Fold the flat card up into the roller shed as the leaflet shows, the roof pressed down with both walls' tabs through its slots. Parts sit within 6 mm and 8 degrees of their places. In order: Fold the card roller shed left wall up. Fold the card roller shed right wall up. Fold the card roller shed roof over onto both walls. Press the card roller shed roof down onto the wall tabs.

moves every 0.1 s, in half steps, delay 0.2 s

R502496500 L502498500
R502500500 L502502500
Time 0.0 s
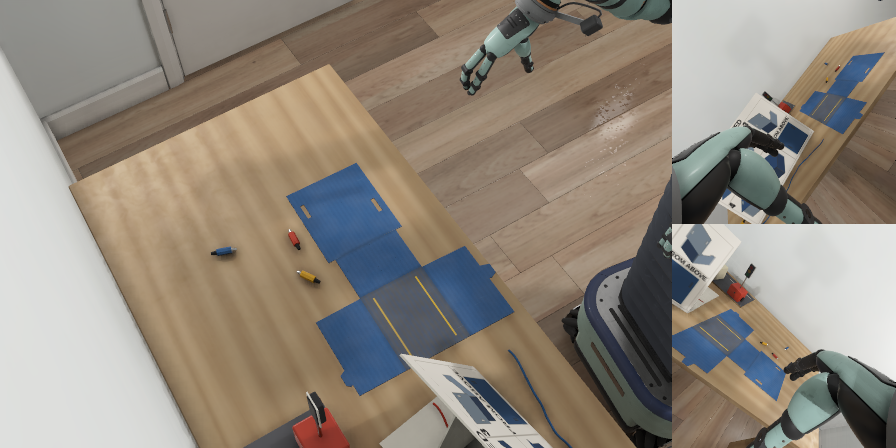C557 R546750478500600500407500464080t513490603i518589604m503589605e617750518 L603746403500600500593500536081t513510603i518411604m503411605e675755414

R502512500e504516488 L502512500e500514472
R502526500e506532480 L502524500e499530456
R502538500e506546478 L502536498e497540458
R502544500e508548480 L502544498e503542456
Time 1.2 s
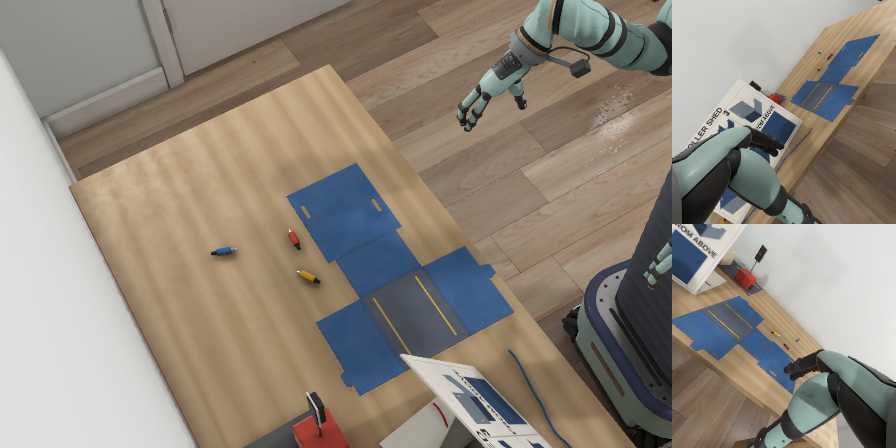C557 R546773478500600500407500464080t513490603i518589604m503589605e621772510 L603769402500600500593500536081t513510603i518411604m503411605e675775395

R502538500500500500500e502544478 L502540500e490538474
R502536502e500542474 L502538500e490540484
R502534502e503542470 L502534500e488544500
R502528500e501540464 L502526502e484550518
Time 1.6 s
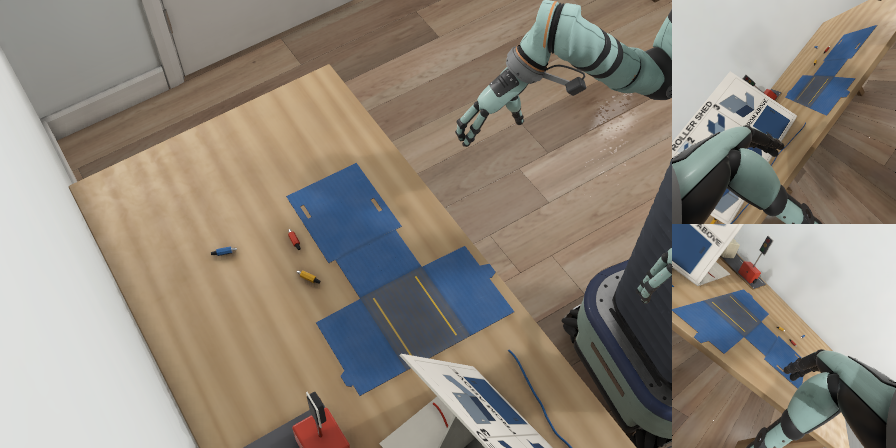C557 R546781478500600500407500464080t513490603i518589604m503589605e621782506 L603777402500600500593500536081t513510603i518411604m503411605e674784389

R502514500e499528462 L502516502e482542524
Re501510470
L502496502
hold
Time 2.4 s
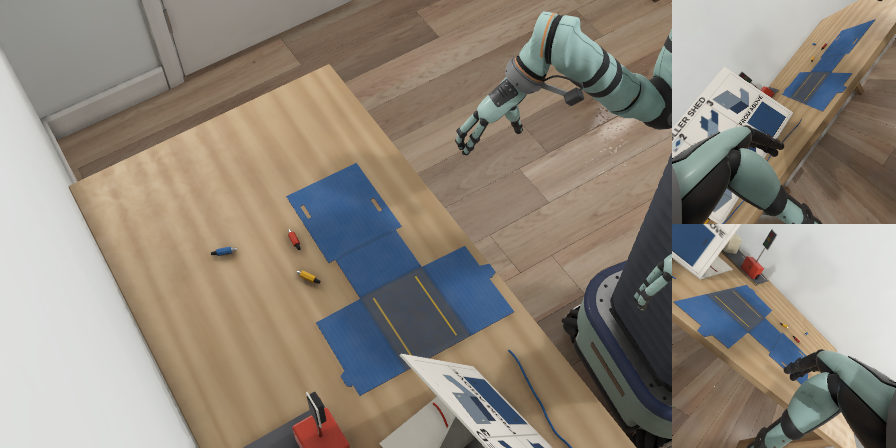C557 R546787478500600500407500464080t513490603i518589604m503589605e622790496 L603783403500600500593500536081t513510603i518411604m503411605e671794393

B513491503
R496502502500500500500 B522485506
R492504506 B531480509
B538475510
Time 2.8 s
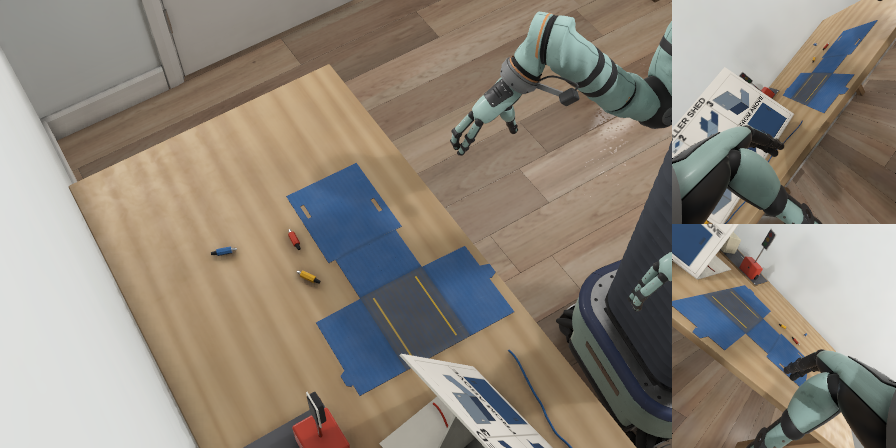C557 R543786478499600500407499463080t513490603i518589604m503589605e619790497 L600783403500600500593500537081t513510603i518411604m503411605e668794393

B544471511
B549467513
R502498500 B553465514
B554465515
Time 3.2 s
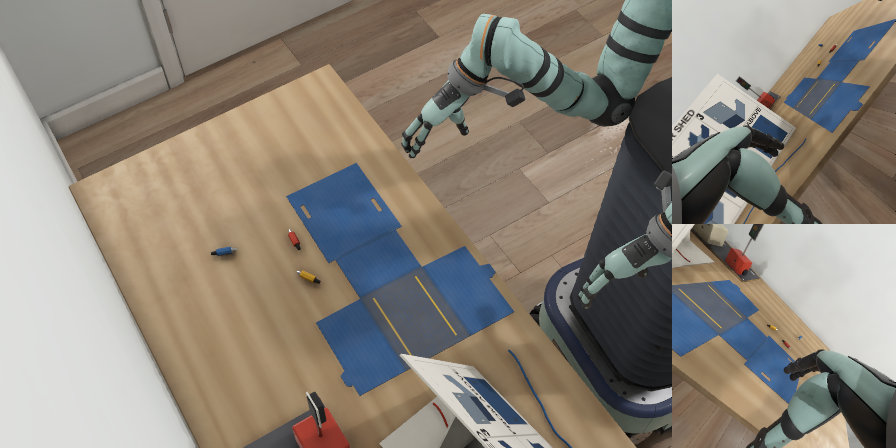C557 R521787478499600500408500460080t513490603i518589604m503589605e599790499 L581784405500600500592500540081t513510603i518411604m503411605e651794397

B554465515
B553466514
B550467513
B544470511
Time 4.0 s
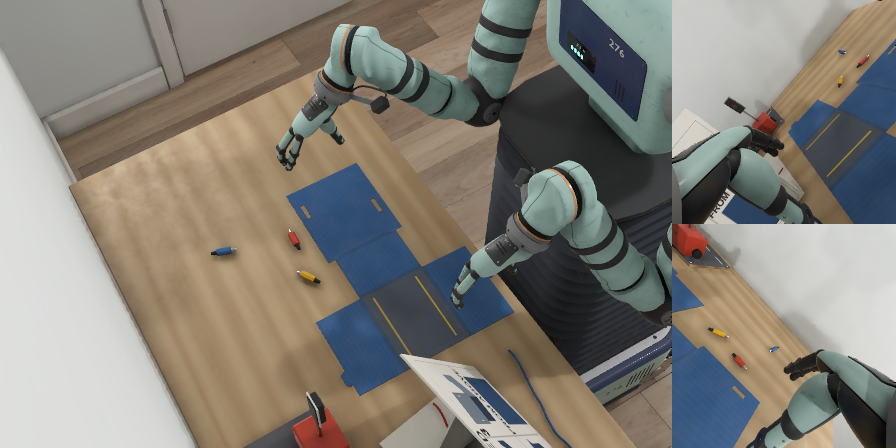C557 R470788475500600500412500453080t513490603i518589604m503589605e546790502 L535784407500600500588500547081t513510603i518411604m503411605e606794405

hold
hold
B500500500
Lm500502500
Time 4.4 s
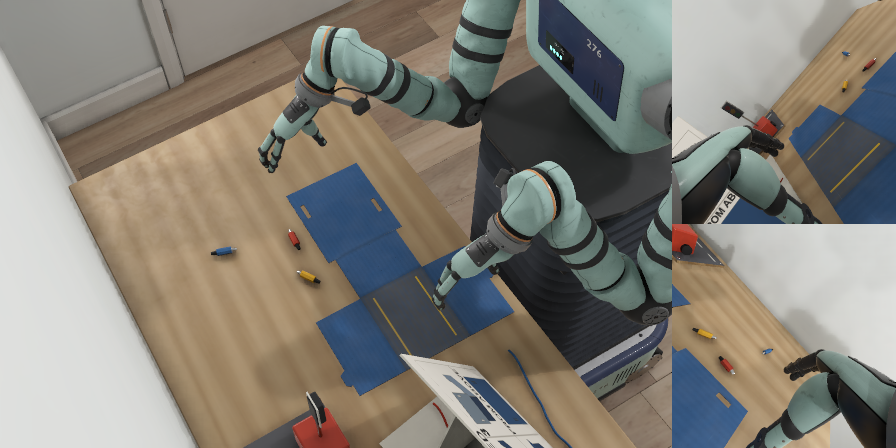C557 R465787475500600500412500453080t513490603i518589604m503589605e538790502 L530784407500600500588500548081t513510603i518411604m503411605e599794406

Li498500500m500517498
Li496500500m500540486
Li496500500m501547466
Li497500500m502533462
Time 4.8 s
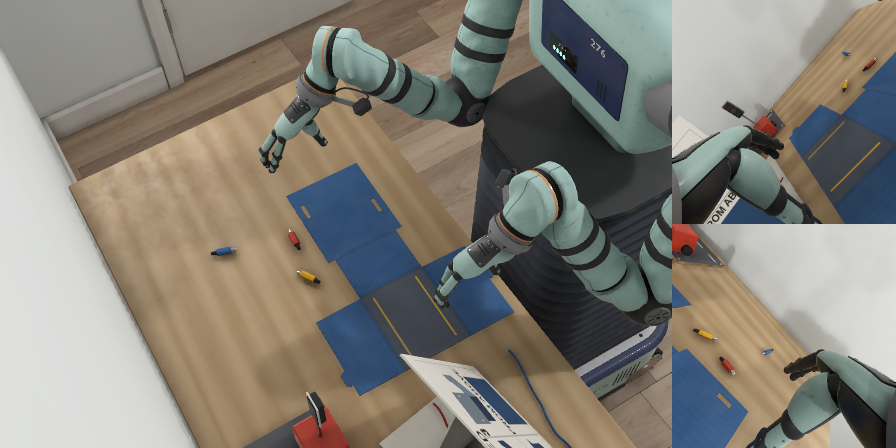C557 R465787475500600500412500453080t513490603i518589604m503589605e538790502 L530784407500600500588500548081t513510603i517411604m503422604e599794406

Lm501513472
Lm501503488
Lm500501496
Lt500499500i500501500
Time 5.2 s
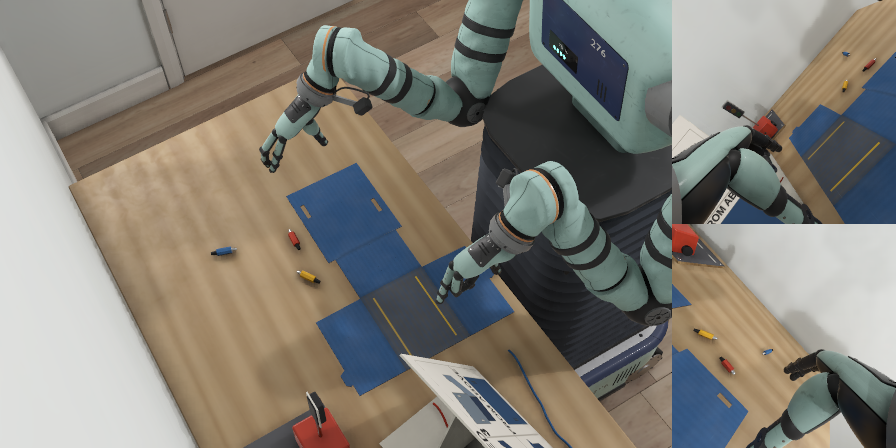C557 R465787475500600500412500453080t513490603i518589604m503589605e538790502 L531784407500600500588500548061t513510603i513411604m505463565e599794406

R506496498500496500500 L494498500t500495501i500505501m500500499
R512498492500490500500t500501500i500499500m500499500e498504510 L484500500500500498500t500486503i500513503m500500498e486492480
R516500486500484500500t500504501i500497501e494506522 L476504498t500489503i500510503
R516500484500482500500t501500500i500498501e490508528 L472506498502500498500t500496501i500503501
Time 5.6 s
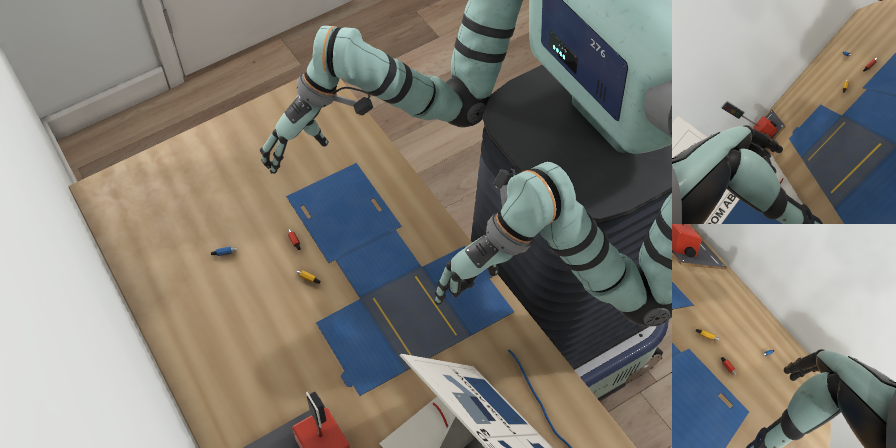C557 R466787474500600500413500450080t513490603i518589604m503589605e538790502 L529784407501600500588499548056t513507604i513415605m505463562e599794405

R518500484500482500500t500501500m500497500e487508532 L470506497t500504499i500496499m500500501
R520502484498480500500t500501500i500498500m500499500e487506534 L468506497502500498500t500506498i500494498
R520504480498478500500i500499500m500497500e485506536 L466506497t500502499i500496499
R522506478500476500500t500503501i500501500m500499500e481504536 L466510499502500498500t500489501i500507501m500500499
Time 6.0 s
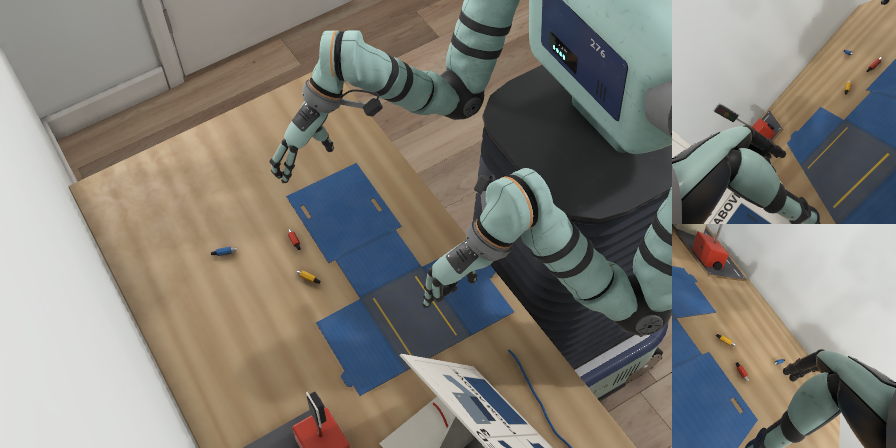C557 R469788470499600500421500439080t513492604i518586605m503587605e536792508 L523786406503600501588497548047t513502605i513422607m505464562e595792401

R524508478500476498500t500504501e479502538 L464512497502500498500t500499499i500498499m500500501
R524508478498474498500t500512502i500498501m500497501e479500540 L462510497502500498500t500498495i500497497
R524510478498474500500t500502500i500500499m500497500e477498540 L462512499502500498500t500500493m500500501
R524512478498474500500t500500499i500498500m500495500e475496540 L460514499502500498500t500498493i500498496
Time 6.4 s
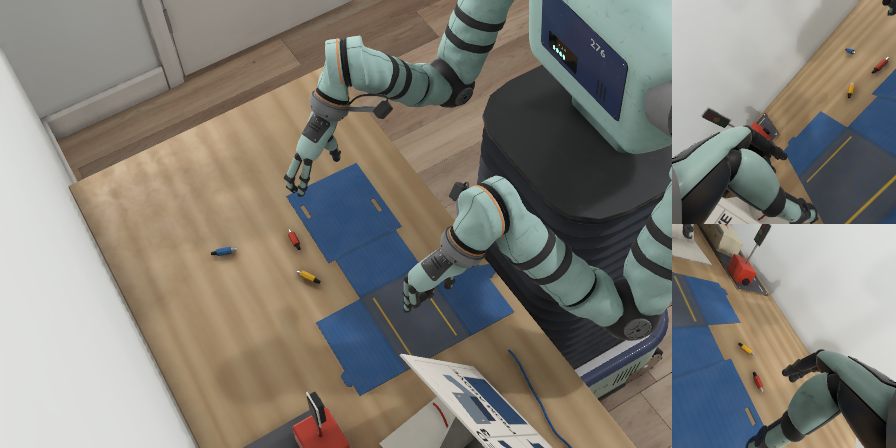C557 R474790465499600500433500426077t513495605i518585606m503586605e533793516 L514789405505600503588494548042t513499605i513425607m505464562e589789398

R524514478498472498500t500498499i500498499e473494538 L460516497502502498500t499497494i499502493
R524514476498472498500t500504500i500498500m500499500e471492536 L460516497502502498500t500497495i500504494
R524514476498472500500t500501500i500501500 L462516497502500498500t500497496i500504494
R524516476500472500500t500503500i500496500m500496500 L462516497502500498500t500497497i500504494
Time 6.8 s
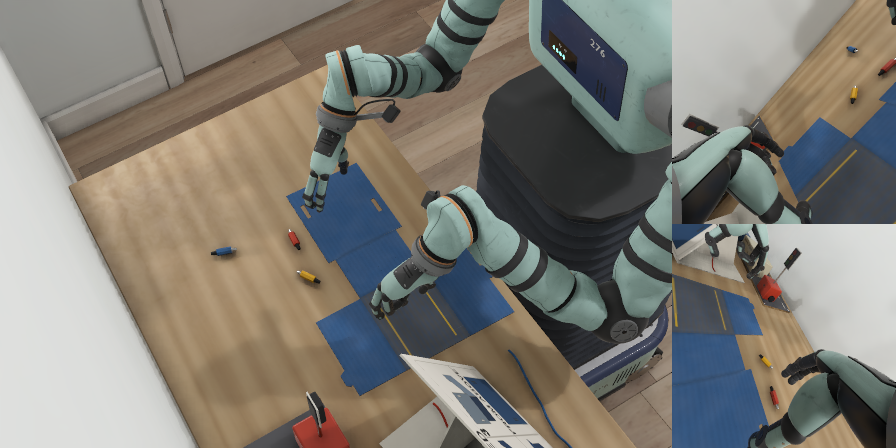C557 R479793460500600500450500414070t513498604i518581606m503581605e528792525 L505793405508600504588491547040t513496597i513423601m505464563e584786395

R524518476500472500500t500503500i500496500 L464516497502500498500t500497496i500504494
R524516478498472500500t499504500m500495500 L464518497t500495499i500504500m500500499
R524518478498474498500t499504500i500497500m500495500 L464518499502500498500t500488497i501511498m500500498
R522520478500474498500t500504500i500497500m500495500 L466520499t500497499i500503498m501500500
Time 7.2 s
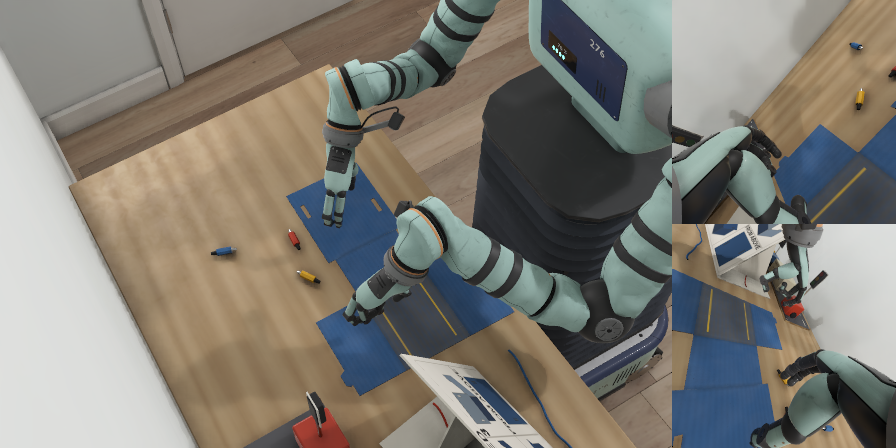C557 R484798454499600500469500405063t513502605i518577606m503578605e526792527 L496798404511599506587488547033t513492592i513429594m505464563e578783394

R520522480500474500500t500504500i500497500m500495500 L468522499502500498500t500500499m500500501
R520524482498476500500t500504500i500497500m500496500 L470522499t500501499i500500498m500500501
R520526482498478500500t500504500i500497500m500496500 L472520500500500500500
R520526482500480500500t500504500i500496500m500497500 L474520500500500500500t500499500i500501500
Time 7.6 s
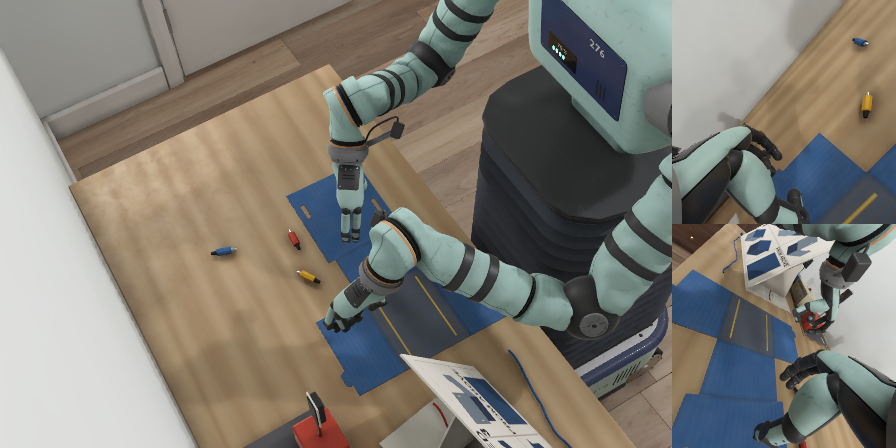C557 R488803450500600500489500401054t513507605i518574606m504572605e525792527 L488803404513599507587485547026t513487591i513433592m505464562e572779394

R518524484500480500500m500497500e492496498 L476520500502500498500t500499500i500502500
R516522484500480500500t500503500i500496500m500497500e480490506 L478518500t500501500i500501500
R514520486500482500500t500503500i500496500m500497500 L480516500t500499500i500502500
R512518490500486500500t500500499i500499500m500499500 L484514500500500500500t501493499i501507498m500500498
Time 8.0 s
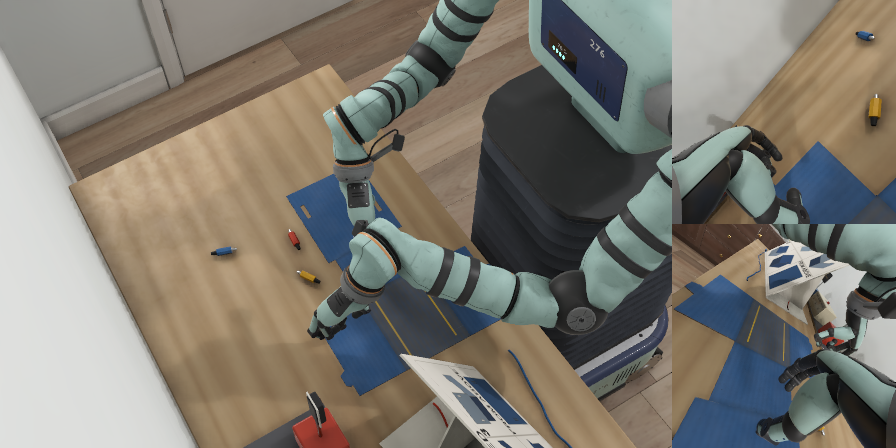C557 R492809446500600500505500400046t513511605i517570606m504568605e525791527 L482808404515599508587483547024t513486590i513436591m505464563e568777395

R508510494500490500500t501512498i500493499m500495499 L492508500t500499500i500500501m500499500
Rt500501500i500499500m500499500 L498500500t500501500i500498500m500500501
R502498500i500499500 Lm500500501
hold
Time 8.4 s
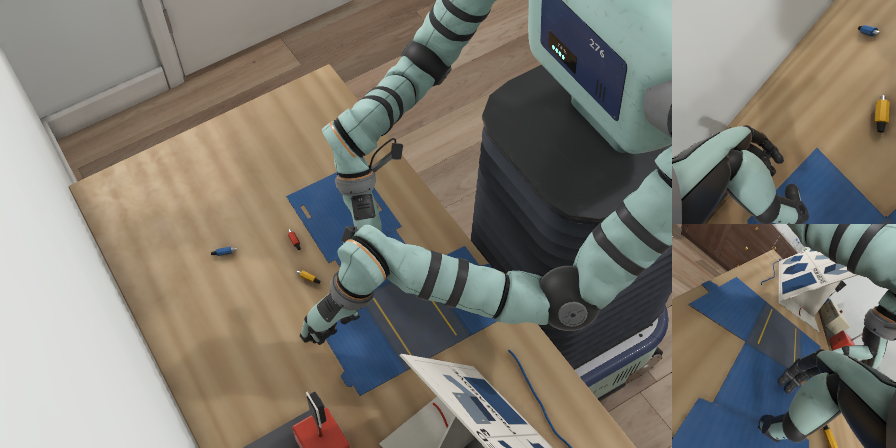C557 R494813443500600500515500401035t513517604i517565605m504564605e523790526 L479811403515598508587483547019t513483590i514439591m505463562e565775396

Rm500501500
hold
R502496500t500499500
R504494500 L504494502
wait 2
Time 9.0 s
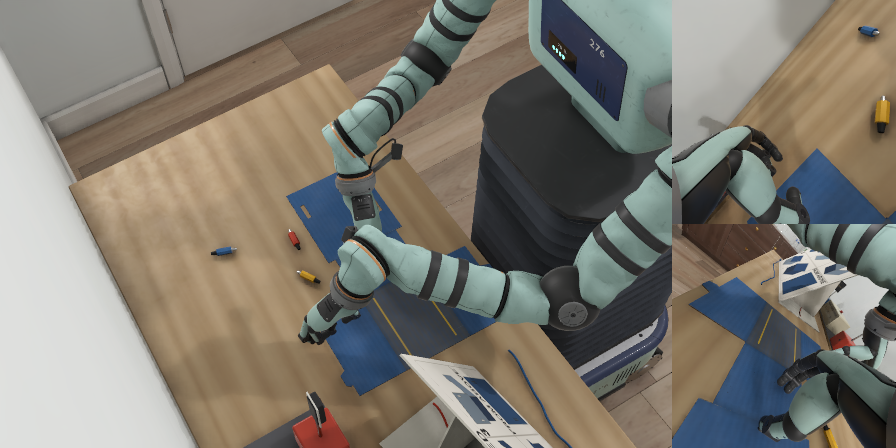C557 R494813443500600500515500401039t513513604i517566605m504566605e523790526 L479811403515599508587483547023t513485590i514436591m505463563e565775395

hold
R502502502
R502506502
R502508500
R502508500
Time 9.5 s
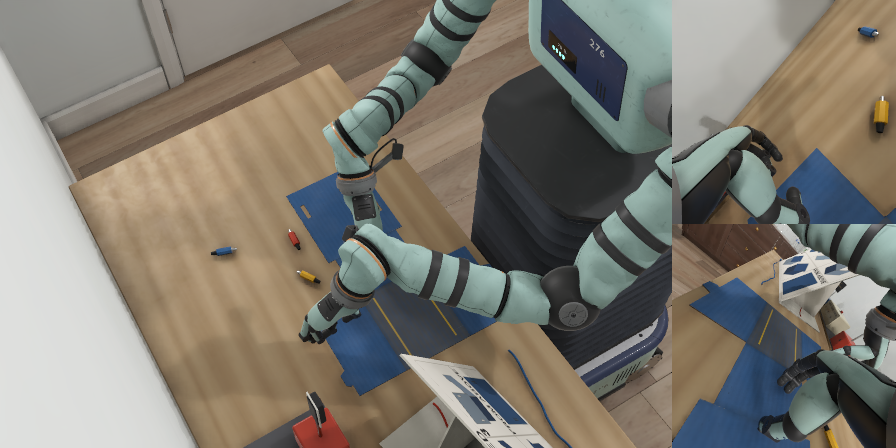C557 R495814444500600500515500401039t513513604i517566605m504566605e523791526 L479811404515599508587483547023t513485590i514436591m505463563e565775395

R502506500
R500504500
R500504500
R500504502
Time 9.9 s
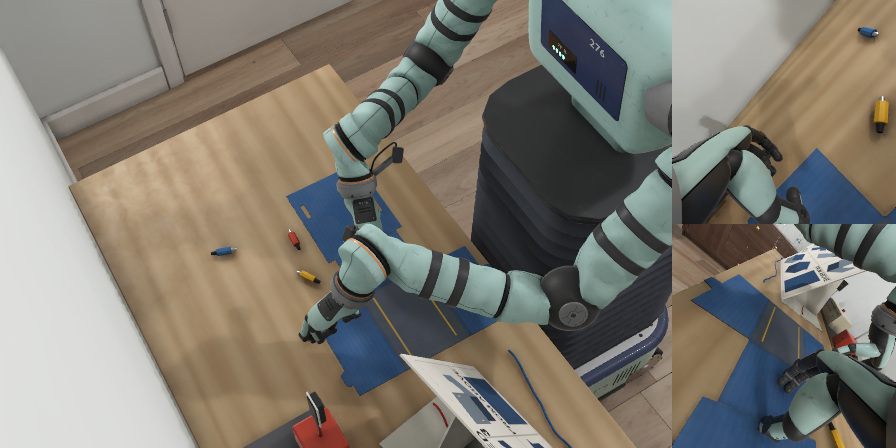C557 R495816443500600500515500401039t513513604i517565605m504565605e524791527 L479811404515599508587483547023t513485590i514436591m505463563e565775396

hold
L500498500
hold
Rm500501500
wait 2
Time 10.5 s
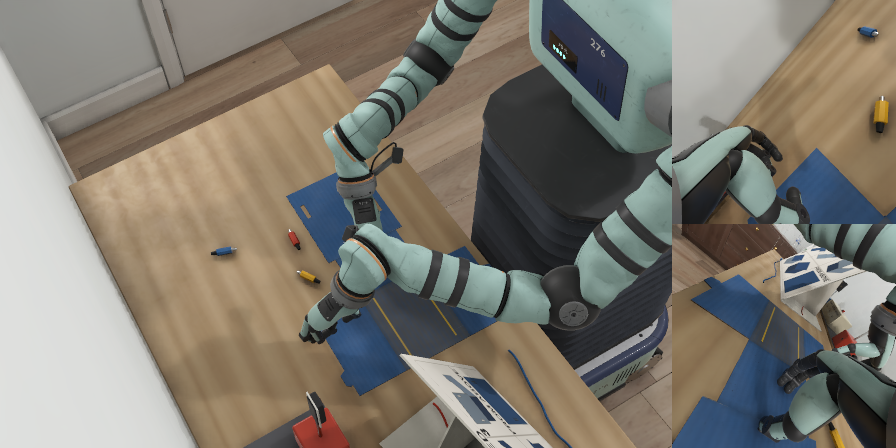C557 R495816443500600499515499401039t513513604i518565605m504566605e524791527 L479811404515599508587483547023t513485590i514436591m505463563e565775396

hold
hold
Ri501501500
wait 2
Ri500501500 L502498500
Rt500499500m499501501 L502504500
L502510502
L502512502
L502514500
Rt500499501 L502516502
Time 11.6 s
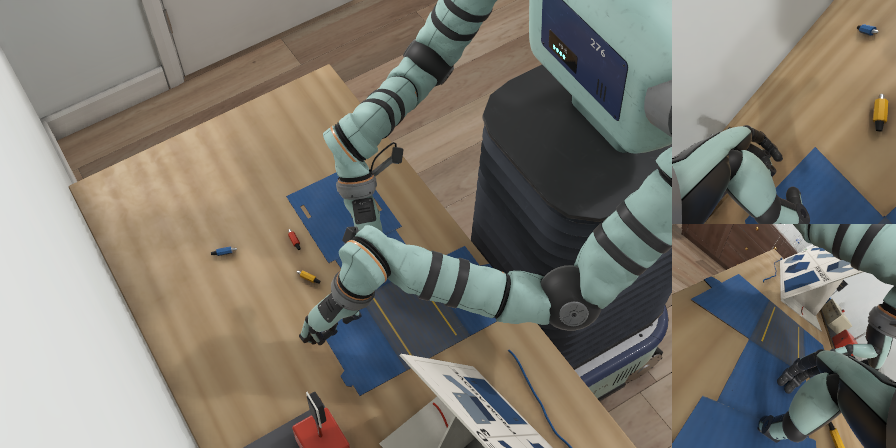C557 R495816443500600499515499401040t513513604i518566605m503566605e524791527 L479813404515599508587483547023t513485590i514436591m505463563e565775396

L504516502
L504512502
L502510500502500498500
Ri500499500
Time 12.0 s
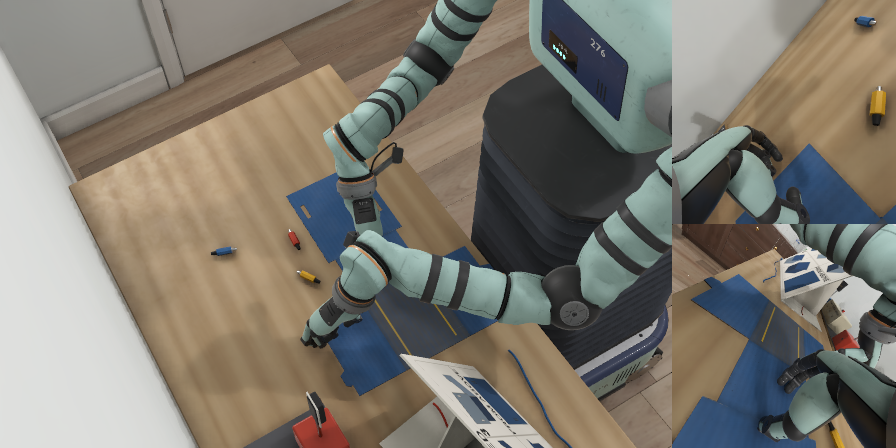C557 R495816443500600500515500401040t513513605i518566605m503566605e524791527 L479816404515599508587483547023t513485590i514436591m505463563e566776396

Rt500498500 L500500500
hold
L502500502
Rt500498499
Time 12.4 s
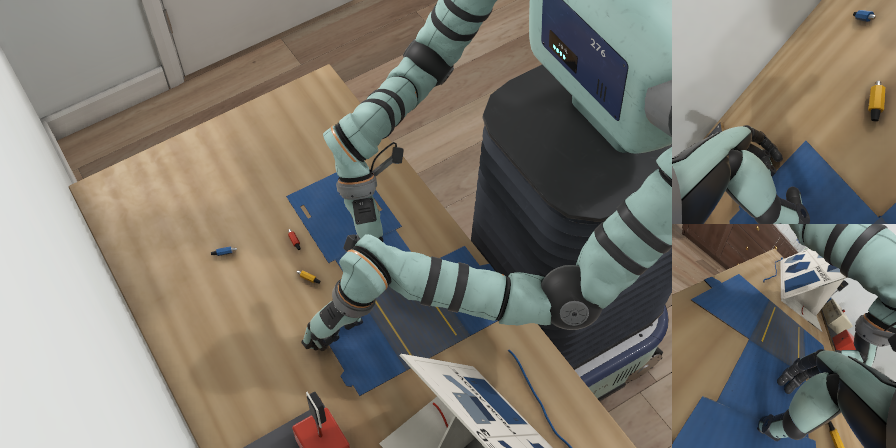C557 R495816443500600500515500401039t513513605i518566605m503566605e524791527 L480818404516598509586482547023t513485590i514436591m505463563e566776396

hold
L500500500
Rm500501501
Rt500501500
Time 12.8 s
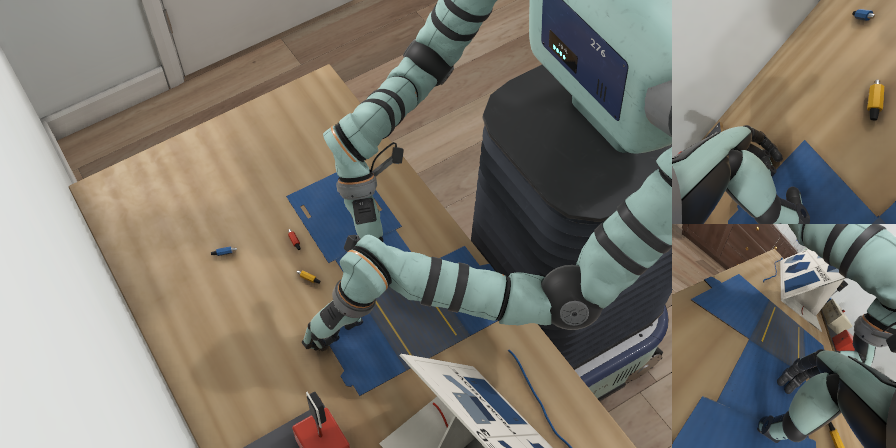C557 R495816443500600500515500401040t513512604i518565605m503565605e524791527 L480819404516598509586482547023t513485590i514436591m505463563e566776396

L502498500
hold
hold
hold
L502500500
Ri499501501m500502501 Li499500501
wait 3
Rm501501500 L504500502500500500500
Ri500500499
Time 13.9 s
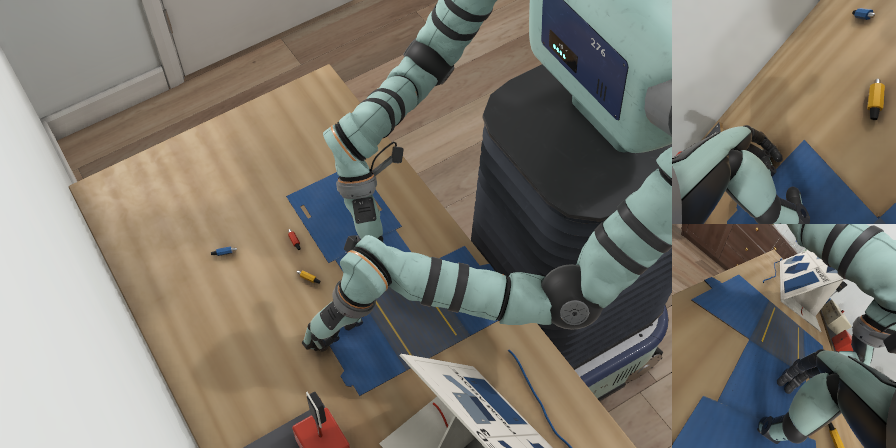C557 R495816443500600499515499401040t513512604i518566606m503566606e524791527 L480819404516598509586482547023t513485590i513437591m505463563e566776396

L504500502
L506500502
hold
L504500502
